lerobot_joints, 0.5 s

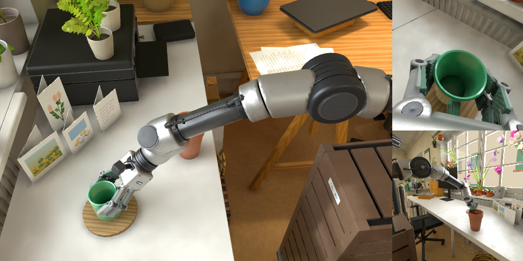R joints -86 72 45 55 22 113, 297 845 75, -25 75 -61, 95 31 0, 71. Camera -195 641 871, 66 -5 -75, -10 -100 -1
{"j1.pos": -85.6, "j2.pos": 71.7, "j3.pos": 45.0, "j4.pos": 54.6, "j5.pos": 21.7, "j6.pos": 113.3, "grip.pos": 63}

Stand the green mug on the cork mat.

{"j1.pos": -85.6, "j2.pos": 71.7, "j3.pos": 45.0, "j4.pos": 54.7, "j5.pos": 21.7, "j6.pos": 113.2, "grip.pos": 91}
